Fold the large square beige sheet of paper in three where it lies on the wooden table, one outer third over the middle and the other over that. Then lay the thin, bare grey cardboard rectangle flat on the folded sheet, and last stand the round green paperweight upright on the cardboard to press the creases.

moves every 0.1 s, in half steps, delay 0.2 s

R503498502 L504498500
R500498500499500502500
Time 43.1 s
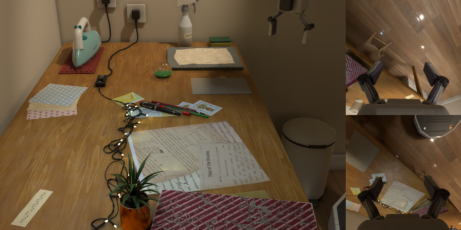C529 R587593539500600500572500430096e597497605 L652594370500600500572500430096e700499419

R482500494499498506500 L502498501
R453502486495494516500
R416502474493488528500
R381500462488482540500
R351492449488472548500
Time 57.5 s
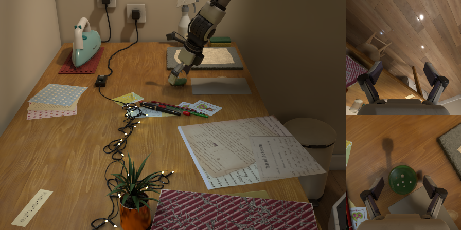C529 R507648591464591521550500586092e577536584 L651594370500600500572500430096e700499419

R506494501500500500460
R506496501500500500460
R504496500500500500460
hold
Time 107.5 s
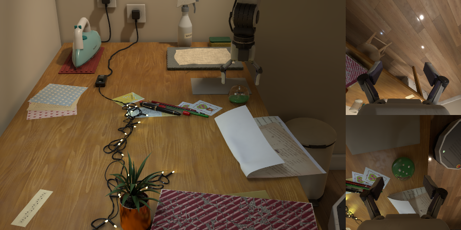C529 R557635555500600499600500492092e583519597 L652593370500600500572500430096e700499419

hold
hold
hold
R504496505
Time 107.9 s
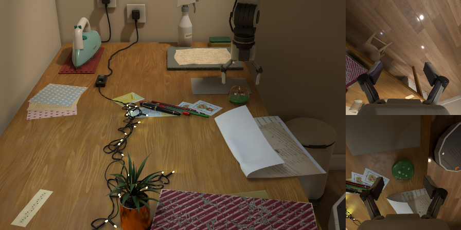C529 R557635555500600500600500493092e583519597 L652594369500600500572500430096e700499419

hold
R505496503
hold
hold
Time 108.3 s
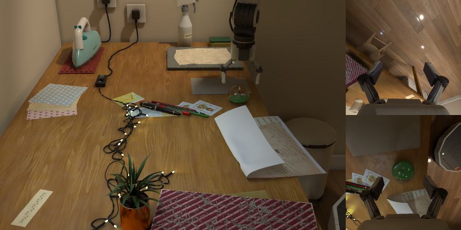C529 R557635555500600500600500493093e584519598 L652594370500600500572500430096e700499419

hold
R502516492
R501534482
R502546485
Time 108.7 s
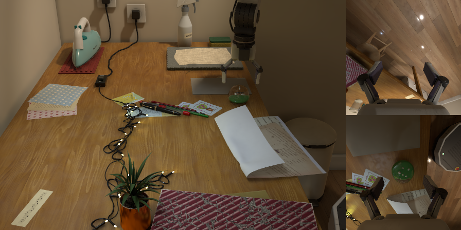C529 R557635555500600500600500492092e583519597 L652594370500600500572500430096e700499419

R502544497
R503544506
R503540511
R505526508
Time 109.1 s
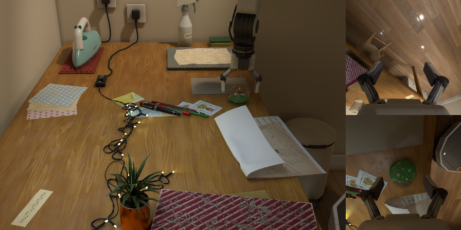C529 R557644553500600500600500493093e579521585 L651594369500600500572500430096e700499419

hold
hold
R503496499500500500460
R503496502500500500460
